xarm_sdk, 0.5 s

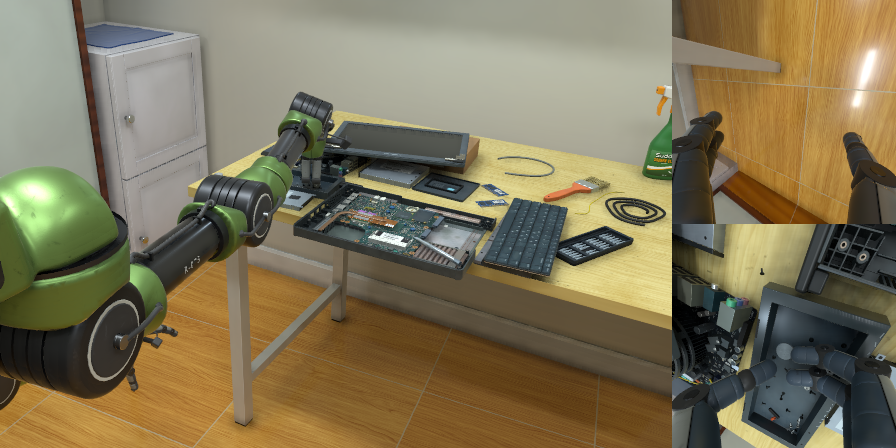R 907 -35 764, 27 13 -95, -86 -42 -30, 10, tips 0 -16 129, 12 15 131, -12 9 129. L 604 221 358, 48 0 -88, -88 0 -48, 126, tips 0 75 145, 12 -74 147, -12 -74 147. Camera -245 -687 1314, 80 41 -45, 47 -88 3
right.set_servo_cartesian([907.5, -35.2, 764.1, -162.5, 0.2, -64.1])
right.set_gripper_position(70)
right.move_thumb(0.0, -15.7, 128.9)
right.move_index(11.5, 15.0, 130.7)
right.move_middle(-11.5, 8.7, 128.7)
left.set_servo_cartesian([604.3, 221.3, 358.5, -151.5, 0.0, -90.0])
left.set_gripper_position(850)
left.move_thumb(0.0, 75.2, 145.4)
left.move_index(11.5, -74.1, 146.5)
left.move_middle(-11.5, -74.1, 146.5)

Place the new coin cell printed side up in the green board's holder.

right.set_servo_cartesian([908.3, -35.6, 770.8, -162.3, 0.1, -64.1])
right.set_gripper_position(97)
right.move_thumb(0.0, -16.6, 129.9)
right.move_index(11.5, 15.1, 130.7)
right.move_middle(-11.5, 14.2, 129.7)
left.set_servo_cartesian([604.2, 221.1, 358.8, -151.4, 0.0, -90.0])
